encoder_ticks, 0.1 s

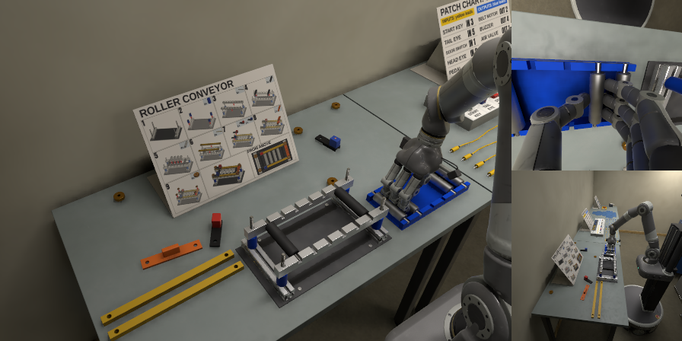R joints 19 20 -17 118 3 60 -156, 437 -207 834, -1 19 -98, -3 98 19, 20, tips 0 -23 176, 30 20 178, 0 20 178, -30 20 178. Torso joints 629. Base. Camera -20 523 1635, 64 -38 -67, -52 -85 -1
2268,2274,1853,3394,2077,2727,268,20,0,-23,176,30,20,178,0,20,178,-30,20,178,629,0,0,2048

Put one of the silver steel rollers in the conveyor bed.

2266,2265,1852,3394,2070,2736,271,5,0,-9,171,30,14,176,0,13,176,-30,14,176,629,0,0,2048
